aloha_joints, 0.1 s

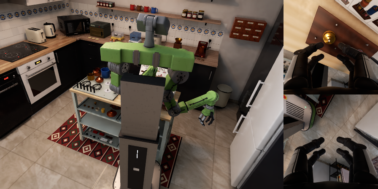R joints 70 -23 40 97 112 150 110, 152 -496 112, -9 -4 -100, 43 -90 0, 31, tips 18 -24 147, 18 23 146, -18 24 147, -18 -24 146. L joints -27 -3 48 61 129 136 -98, 464 0 121, 1 -1 -100, 28 -96 1, 37, tips 19 26 147, 18 -27 147, -18 -27 146, -18 26 147. Torso joints 825. Base. Camera -989 -100 1109, 81 10 -58, 17 -98 6
[-0.473, -0.045, 0.846, 1.068, 2.251, 2.378, -1.708, 0.29, 0.019, 0.026, 0.147, 0.018, -0.027, 0.147, -0.018, -0.027, 0.146, -0.018, 0.026, 0.147, 1.229, -0.406, 0.702, 1.692, 1.950, 2.616, 1.914, 0.25, 0.018, -0.024, 0.147, 0.018, 0.023, 0.146, -0.018, 0.024, 0.147, -0.018, -0.024, 0.146, 0.825, 0.000, 0.000, 0.000]

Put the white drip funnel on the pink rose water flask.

[-0.327, -0.117, 0.880, 1.109, 2.228, 2.402, -1.714, 0.29, 0.018, 0.026, 0.147, 0.018, -0.026, 0.147, -0.018, -0.027, 0.146, -0.018, 0.026, 0.147, 1.229, -0.406, 0.701, 1.693, 1.950, 2.615, 1.915, 0.24, 0.018, -0.023, 0.147, 0.018, 0.023, 0.146, -0.018, 0.024, 0.147, -0.018, -0.024, 0.146, 0.825, 0.000, 0.000, 0.000]
